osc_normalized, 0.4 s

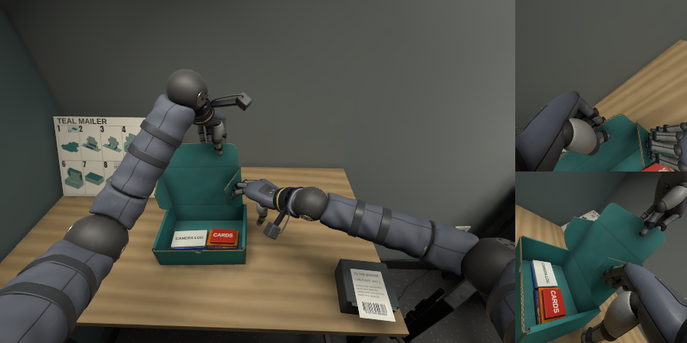R 577 43 1013, 26 33 -91, 57 71 42, 88, tips 15 -5 124, 21 99 125, 4 98 125, -12 98 122, -27 98 106. L 654 116 1161, -3 -2 -100, -100 6 3, 0, tips 16 -39 124, 21 -51 126, 2 -50 124, -13 -48 122, -28 -49 109. Base. Camera 134 2 1519, 77 2 -64, 3 -100 0

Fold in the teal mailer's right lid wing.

[0.004, 0.049, 0.004, 0.006, 0.000, -0.083, -0.86, 0.000, 0.000, 0.000, 0.000, 0.000, 0.000, 0.000, 0.000, 0.000, 0.000, 0.000, 0.000, 0.000, 0.000, 0.000, 0.000, 0.000, 0.000, 0.000, 0.000, 0.000, 1.00, -0.009, 0.000, 0.000, 0.000, 0.008, 0.002, 0.000, 0.000, 0.000, 0.000, 0.000, 0.000, 0.000, 0.000, 0.000, 0.000, 0.000, 0.000]
